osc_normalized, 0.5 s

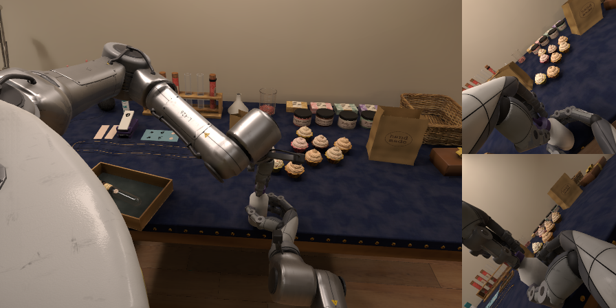R 567 211 57, 3 100 -8, 100 -3 0, 38, tips 14 23 134, 25 77 135, 7 77 135, -11 78 131. L 571 213 116, 1 4 -100, -79 -61 -3, 18, tips 15 -28 134, 26 -61 136, 7 -63 135, -11 -46 60. Camera 78 -228 631, 56 62 -55, 75 -66 2

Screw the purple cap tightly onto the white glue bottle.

[0.000, 0.000, 0.000, 0.000, 0.000, 0.000, 0.56, 0.000, 0.000, 0.006, 0.000, 0.000, 0.000, 0.000, 0.000, 0.000, 0.000, 0.000, 0.000, 0.002, -0.007, -0.007, -0.009, -0.009, -0.456, 0.93, -0.006, -0.002, 0.000, 0.000, 0.000, 0.000, 0.000, 0.000, 0.000, 0.000, 0.000, 0.000]
